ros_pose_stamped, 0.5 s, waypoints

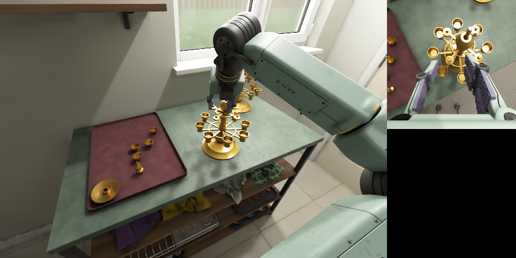R 714 -94 252, 48 -3 -88, -6 -100 0, 50. Base. Camera 242 -1 522, 79 -1 -62, -1 -100 0
pose: {position: {x: 0.7137, y: -0.0940, z: 0.2518}, orientation: {x: 0.969, y: -0.028, z: 0.247, w: 0.006}}
gripper: {position: 0.0503}
base: {forward: 0.0000, left: 0.0000, turn_left: 0.000}

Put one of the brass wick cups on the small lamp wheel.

pose: {position: {x: 0.6845, y: 0.0810, z: 0.1793}, orientation: {x: 0.969, y: -0.017, z: 0.246, w: 0.003}}
base: {forward: 0.0000, left: 0.0001, turn_left: 0.000}
